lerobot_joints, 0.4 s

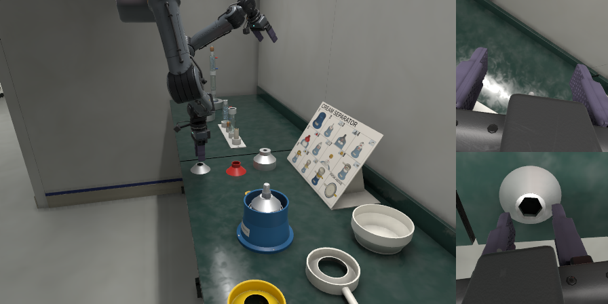R joints 8 23 -77 89 -32 -65 101, 157 -46 67, 0 -1 -100, 11 -99 1, 43. L joints 16 22 -13 116 24 -94 15, 574 334 501, 61 25 -75, 40 -92 2, 94. Torso joints 768. Base. Camera 18 -1290 642, 19 89 -41, 98 -21 -2
{"right_j1.pos": 8.0, "right_j2.pos": 23.0, "right_j3.pos": -76.6, "right_j4.pos": 88.7, "right_j5.pos": -31.9, "right_j6.pos": -65.0, "right_j7.pos": 100.5, "right_grip.pos": 46, "left_j1.pos": 16.4, "left_j2.pos": 22.4, "left_j3.pos": -12.6, "left_j4.pos": 116.1, "left_j5.pos": 24.3, "left_j6.pos": -93.7, "left_j7.pos": 14.6, "left_grip.pos": 100, "t1.pos": 768.0, "forward.pos": 0.0, "left.pos": 0.0, "turn_left.pos": 0.0}

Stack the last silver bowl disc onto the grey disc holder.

{"right_j1.pos": 10.2, "right_j2.pos": 21.6, "right_j3.pos": -80.6, "right_j4.pos": 83.5, "right_j5.pos": -28.4, "right_j6.pos": -60.7, "right_j7.pos": 100.2, "right_grip.pos": 46, "left_j1.pos": 16.5, "left_j2.pos": 22.4, "left_j3.pos": -12.5, "left_j4.pos": 116.2, "left_j5.pos": 24.2, "left_j6.pos": -93.8, "left_j7.pos": 14.5, "left_grip.pos": 100, "t1.pos": 767.6, "forward.pos": 0.0, "left.pos": -0.1, "turn_left.pos": 0.0}
